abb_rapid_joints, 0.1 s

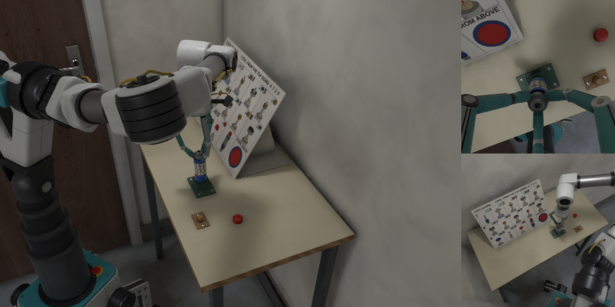R joints 46 120 -44 131 -73 77 17, 266 -414 123, 0 -1 -100, -100 -2 0, 22, tips 0 -18 198, 14 8 199, -16 9 199. Torso joints 304. Base. Camera -523 -985 875, 68 40 -61, 51 -86 0
MoveAbsJ [45.8,120.0,-44.2,130.6,-72.8,77.2,17.0], vmax, fine, tool0;
g_MoveTo 22.0;
Set_thumb [0.0,-17.7,198.4];
Set_index [14.3,8.3,199.1];
Set_middle [-15.5,9.2,199.1];
Set_torso [304.2];
Set_base [0.0,0.0,0.0];

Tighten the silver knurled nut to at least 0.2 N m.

MoveAbsJ [41.4,122.5,-42.2,130.7,-71.5,74.0,45.5], vmax, fine, tool0;
g_MoveTo 7.0;
Set_thumb [0.0,-4.9,194.5];
Set_index [-4.4,-1.9,192.1];
Set_middle [2.9,-2.5,192.1];
Set_base [0.2,0.0,0.0];
